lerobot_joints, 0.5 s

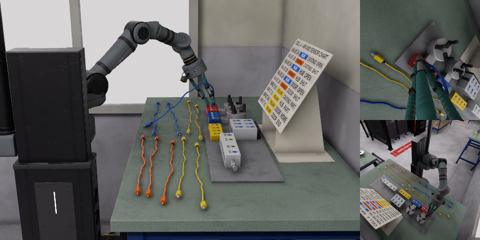R joints 32 21 43 71 -35 53 -54, 472 -575 924, 3 -46 -89, -1 -89 46, 24. Torso joints 684. Base. Camera -1540 -414 1444, 96 -1 -29, -1 -100 -1
{"j1.pos": 31.6, "j2.pos": 21.3, "j3.pos": 42.8, "j4.pos": 70.9, "j5.pos": -34.9, "j6.pos": 52.6, "j7.pos": -54.2, "grip.pos": 19, "t1.pos": 683.9, "forward.pos": 0.0, "left.pos": 0.0, "turn_left.pos": 0.0}

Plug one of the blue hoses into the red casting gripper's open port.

{"j1.pos": 29.4, "j2.pos": 22.8, "j3.pos": 39.3, "j4.pos": 75.5, "j5.pos": -35.5, "j6.pos": 51.6, "j7.pos": -52.4, "grip.pos": 22, "t1.pos": 683.8, "forward.pos": 0.1, "left.pos": 0.0, "turn_left.pos": 0.0}
